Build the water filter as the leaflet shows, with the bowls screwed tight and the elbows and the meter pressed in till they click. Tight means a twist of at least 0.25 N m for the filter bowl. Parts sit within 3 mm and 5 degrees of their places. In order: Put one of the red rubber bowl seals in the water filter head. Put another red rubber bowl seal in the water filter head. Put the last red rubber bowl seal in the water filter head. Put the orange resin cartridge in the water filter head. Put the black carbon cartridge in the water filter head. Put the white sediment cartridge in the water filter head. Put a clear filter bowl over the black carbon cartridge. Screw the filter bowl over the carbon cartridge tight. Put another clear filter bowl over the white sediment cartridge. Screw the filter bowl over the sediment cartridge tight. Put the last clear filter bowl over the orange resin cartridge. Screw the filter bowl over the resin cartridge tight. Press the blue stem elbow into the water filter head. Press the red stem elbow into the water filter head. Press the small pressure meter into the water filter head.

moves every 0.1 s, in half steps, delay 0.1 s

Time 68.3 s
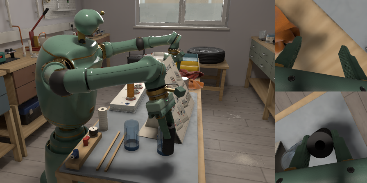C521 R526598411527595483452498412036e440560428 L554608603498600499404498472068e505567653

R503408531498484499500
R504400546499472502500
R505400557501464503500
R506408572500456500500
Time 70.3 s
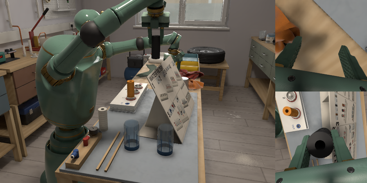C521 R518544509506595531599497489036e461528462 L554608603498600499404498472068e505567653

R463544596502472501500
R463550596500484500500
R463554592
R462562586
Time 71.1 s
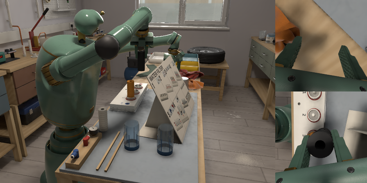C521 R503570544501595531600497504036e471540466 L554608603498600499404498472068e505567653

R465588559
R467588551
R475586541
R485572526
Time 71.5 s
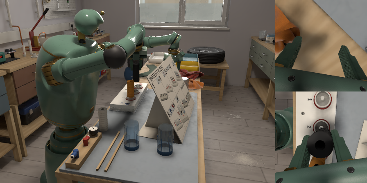C521 R497589557501595532600497504036e477550471 L554608603498600499404498472068e505567653

R493554512
R498528504
hold
hold
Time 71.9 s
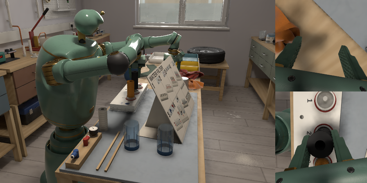C521 R496599559502595532600497503036e480557472 L554608603498600499404498472068e505567653

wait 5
R498500499
R498502499
R496504500
R497508501
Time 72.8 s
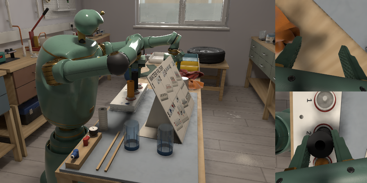C521 R495599559502595532600497503036e480557472 L554608603498600499404498472068e505567653

R497510501
R497510501
R498510499e503514499
R498510499
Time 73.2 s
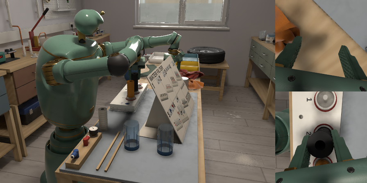C521 R495602559502595532600497503036e480559472 L554608603498600499404498472068e505567653

R500510500
R499510502
R499510502
R498510499
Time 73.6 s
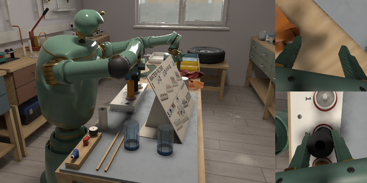C521 R495605559502595532600497503036e481561472 L554608603498600499404498472068e505567653

R498510499
R500508500
hold
hold
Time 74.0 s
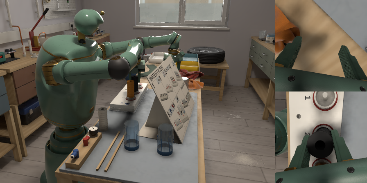C521 R495606559502595532600497503036e481562471 L554608603498600499404498472068e505567653

R500500500
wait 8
R498500499500500500514
R498502499
R499502502
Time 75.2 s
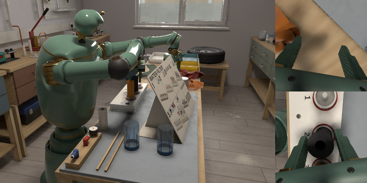C521 R495606559501595532600498503050e481562471 L554608603498600499404498472068e505567653

hold
hold
R498500499
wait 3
R499480493
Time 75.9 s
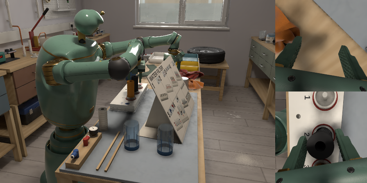C521 R495606559501595532600497503050e481562471 L554608603498600499404498472068e505567653

R497460485
R495452472497504501500
R489452457495512502500
R482452433488524500500
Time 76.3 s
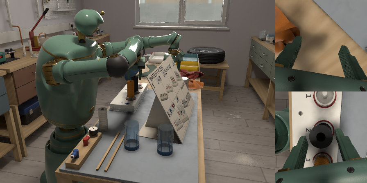C521 R495600556502595531600498502050e479558469 L554608603498600499404498472068e505567653

R476458411484536500500
R471466399479546505500
R468474393476554507506
R468484389474560511500
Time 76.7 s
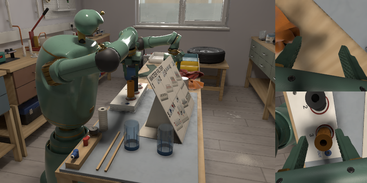C521 R489590535507598518596498472050e467547455 L554608603498600499404498472068e505567653

R464492387473564515500
R463502386474566518500
R463510386475568520500
R463516388478566524500
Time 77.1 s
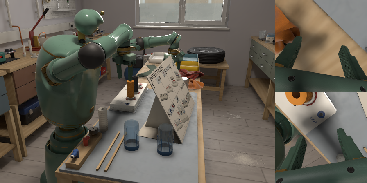C521 R482589511500600497572498431056e455544443 L554608603498600499404498472068e505567653

R465520389481566526500
R468524393485562526500
R469530398489558524500
R469536407493550521500
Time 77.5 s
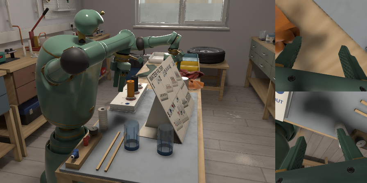C521 R476593491481598491538499407056e446547435 L554608603498600499404498472068e505567653

R468540418494540519500
R471538445495528513500
R474532472498516508500
R485520490498508504500
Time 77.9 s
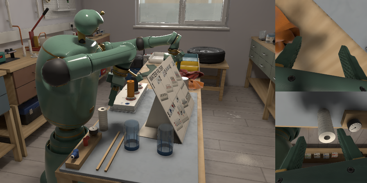C521 R469601475466594496508499400056e434553427 L554608602498600499404498472068e505567653

R495506497
hold
hold
R485514498
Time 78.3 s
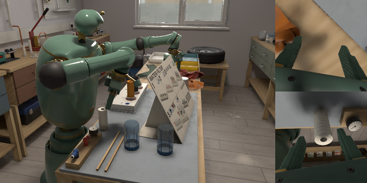C521 R468603473464593497504498400056e432555426 L554608603498600499404498472068e505567653

R470530497
R465540497
R469542499
R479536500
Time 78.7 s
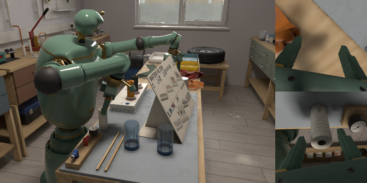C521 R462610473464593497504498400056e429559424 L554608603498600499404498472068e505567653

R490528501
R497514501
hold
hold
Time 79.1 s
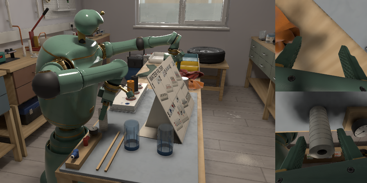C521 R460615473464593497504498400056e427562423 L554608603498600499404498472068e505567653

R497500501500500500471
hold
hold
R500498500
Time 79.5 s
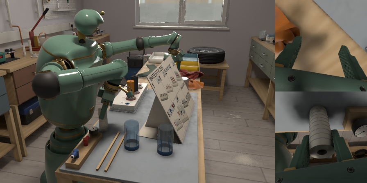C521 R460615473464593497504498400037e427562423 L554608603498600499404498472068e505567653

hold
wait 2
R502482508
R507464520
R517450544
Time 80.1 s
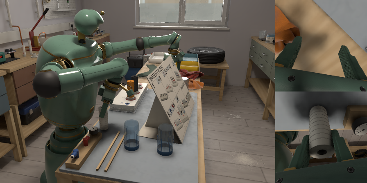C521 R461612474464593497504498400037e428561423 L554608602498600499404498472068e505567653

R528442566
R536436579501504503500
R540434584502508501500
R541434587502514501500e572460556
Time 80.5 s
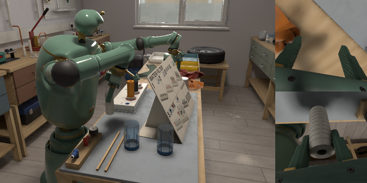C521 R469598491464593497502498400037e445553433 L554608603498600499404498472068e505567653

R541436587500516500500
R541438587501520498500
R543440588503522499500
R545442591503522499500
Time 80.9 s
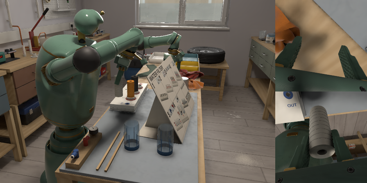C521 R477586508464593502490498401037e456546443 L554608603498600499404498472068e505567653

R544448595500524500500
R542454598500524500500
R542458601501524498500
R540468602501524498500
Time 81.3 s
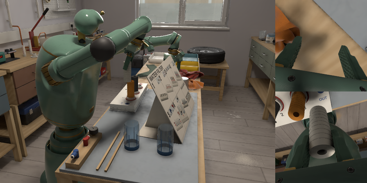C521 R488574531464593508471497404037e470539465 L554608603498600499404498472068e505567653

R537476607501522498500
R533484610501520498500
R532492611501518498500
R530508610501512498500
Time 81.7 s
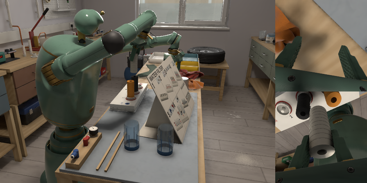C521 R494570552465593512459497409037e475537481 L554608603498600499404498472068e505567653

R525524608501508498500
R516548596
R509570583
R506586560
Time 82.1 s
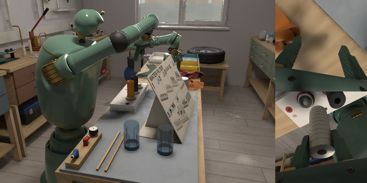C521 R499578574466593514455496411037e479540502 L554608603498600499404498472068e505567653

R503592540
R501580523
R501556510
R499528502
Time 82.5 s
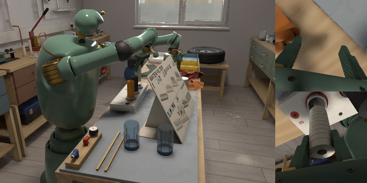C521 R499596582466593514454497411037e483553509 L554608603498600499404498472068e505567653

R498508499
hold
hold
R501502498
R501506498
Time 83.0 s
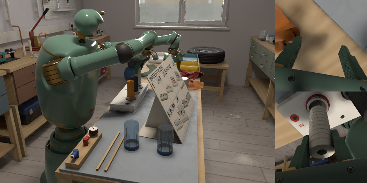C521 R499598582467593514454497411037e483554509 L554608603498600499404498472068e505567653

R501508498
R498510499
R498510499
R498510499
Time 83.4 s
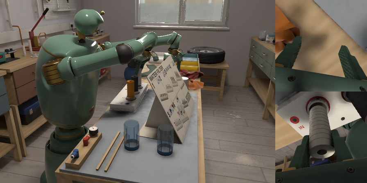C521 R499600582467593514454497411037e484555508 L554608603498600499404498472068e505567653

R498510499
R497510501
R497510501
R497512501
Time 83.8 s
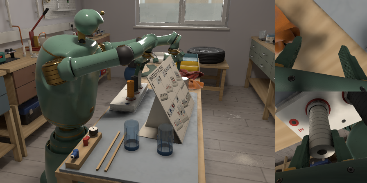C521 R499602582467593514454497411037e484556508 L554608603498600499404498472068e505567653

R498512499
R500510500
R499510502
R497508501
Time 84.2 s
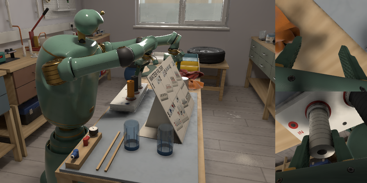C521 R499605582467593514454497411037e484558508 L554608603498600499404498472068e505567653

hold
hold
R500500500500500500500
hold
hold
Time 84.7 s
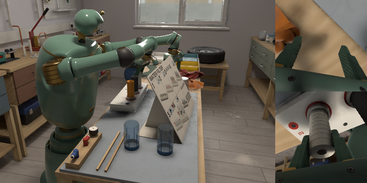C521 R499605582467593515454498411037e484558507 L554608603498600499404498472068e505567653

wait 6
R498500499500500500514
R498502499500500500513
hold
R498500499
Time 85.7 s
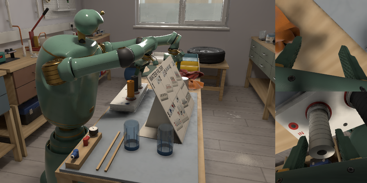C521 R499605582467593515454498411050e484558507 L554608603498600499404498472068e505567653

hold
hold
R504480497
R508458493
R503438490
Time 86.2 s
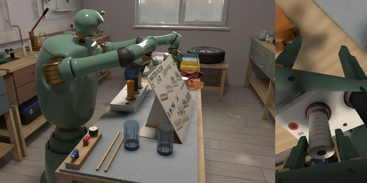C521 R500603581467593515454498411050e484556507 L554608603498600499404498472068e505567653

R496426486500496500500
R488420464499482497500
R483420436498466495500
R487432408498454492500
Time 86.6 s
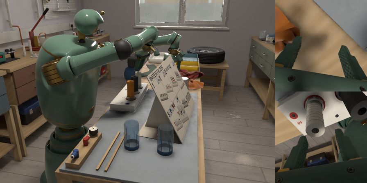C521 R499587575467594512462498407050e480544503 L554608603498600499404498472068e505567653

R495448392496446491530
R499456383496438491500
R500458381499432490500
R500458381500428488500
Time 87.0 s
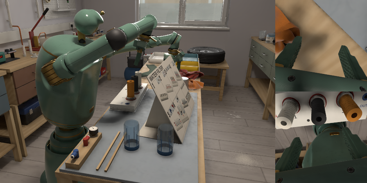C521 R498577555472596499497498400080e476535492 L554608603498600499404498472068e505567653

R501460382502426488500
R500464379504422489500
R500470379504422489500
R501474377506424489500
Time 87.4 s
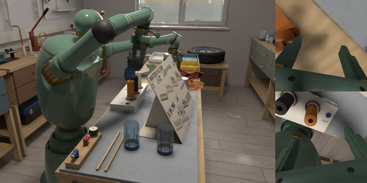C521 R498568529484598490550499413080e466526475 L554608603498600499404498472068e505567653

R500476381507426492500
R500480379508426493500
R502486380508430493500
R500488379507438495500
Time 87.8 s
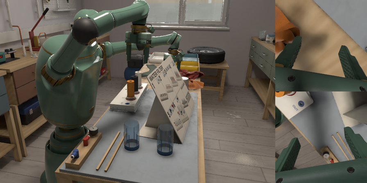C521 R498563502497600491588498453080e452524456 L554608603498600499404498472068e505567653

R499488383507444499500
R497488382507452499500
R499490378504464500500
R501492375500480500500
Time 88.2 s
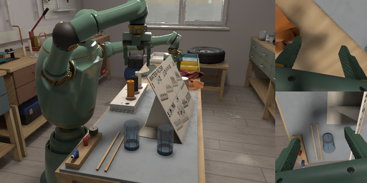C521 R499561476502600498600498494080e439527443 L554608603498600499404498472068e505567653

R505498375498492499500e476514478
R518524389e497530476
R534556409
R550580438
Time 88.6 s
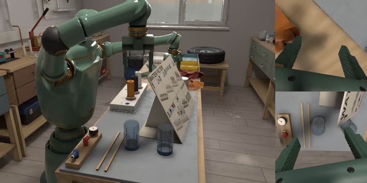C521 R501561451503600500600497503080e434531438 L554608603498600499404498472068e505567653

R560594467
R562602484
R560606490
R560604487
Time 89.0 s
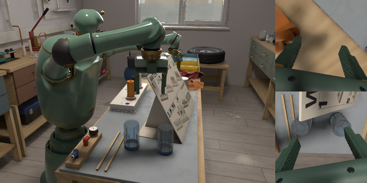C521 R514583442502600499600498503080e445543436 L554608603498600499404498472068e505567653

R553596483
R535578483
R516554484
R504526489
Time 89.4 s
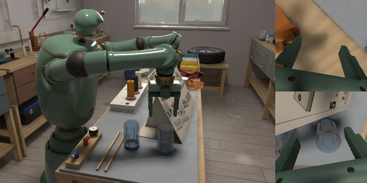C521 R523600439502600499600498503080e452550438 L554609603498600499404498472068e505567653

R500510496
hold
hold
R500514491
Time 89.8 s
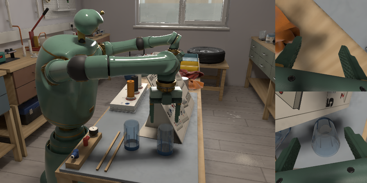C521 R524604438503600499600497503080e452552437 L554608603498600499404498472068e505567653

R501530482
R502538476
R503536474
R500530479
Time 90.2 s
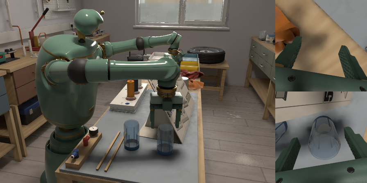C521 R525610433503600499600497503080e453556436 L554608603498600499404498472068e505567653

R500520484
R499510493
hold
hold
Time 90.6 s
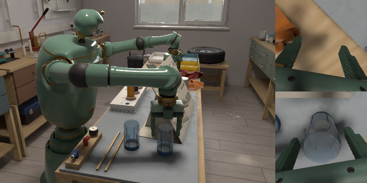C521 R525615431503600499600497503080e453558436 L554608603498600499404498472068e505567653

hold
R500498500500498500471
hold
hold
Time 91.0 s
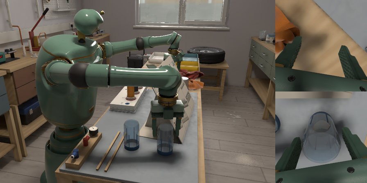C521 R525614431503600499600497504058e453558436 L554608603498600499404498472068e505567653

hold
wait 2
R494478499500502500504
R489456496
R475430491500500500500
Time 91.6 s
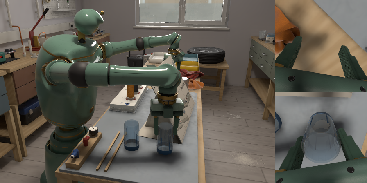C521 R524610430503600499600497503058e452556436 L554608603498600499404498472068e505567653

R460410485
R449400485
R444398490
R435408505
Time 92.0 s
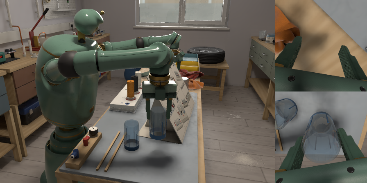C521 R516593428503600498600497504058e446548434 L554608603498600499404498472068e505567653

R426420526
R423444549
R424464572501498503500
R428484586501492503500
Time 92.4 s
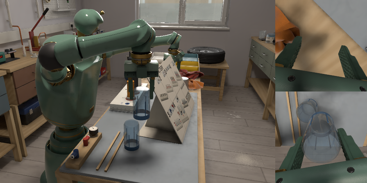C521 R499577437503600498600497504058e429541430 L554608603498600499404498472068e505567653

R432496595501484503500
R435502597502474501500
R439502599502464501500
R452498604502458501500
